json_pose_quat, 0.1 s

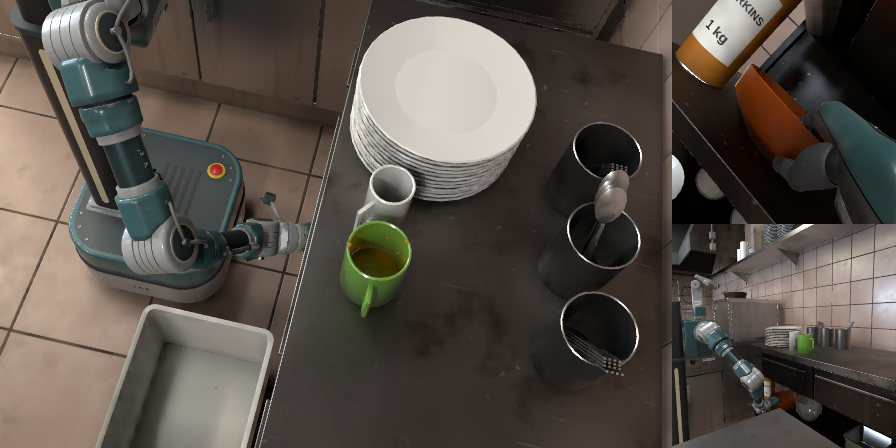R 515 -121 34, 58 14 -80, 71 38 59, 0, tips 15 45 123, 20 58 124, 4 57 124, -12 56 121, -27 60 108. Camera 505 -822 1485, -2 45 -89, 98 20 8
{"arm": {"position": [0.515, -0.121, 0.034], "rotation": [0.220, 0.507, 0.802, 0.227], "gripper": 0.000, "thumb": [0.015, 0.045, 0.123], "index": [0.020, 0.058, 0.124], "middle": [0.004, 0.057, 0.124], "ring": [-0.012, 0.056, 0.121], "little": [-0.027, 0.060, 0.108]}}

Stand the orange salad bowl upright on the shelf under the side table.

{"arm": {"position": [0.514, -0.120, 0.033], "rotation": [0.223, 0.506, 0.801, 0.230], "thumb": [0.018, 0.080, 0.100], "index": [0.020, 0.045, 0.119], "middle": [0.005, 0.049, 0.120], "ring": [-0.012, 0.052, 0.119], "little": [-0.027, 0.059, 0.108]}}
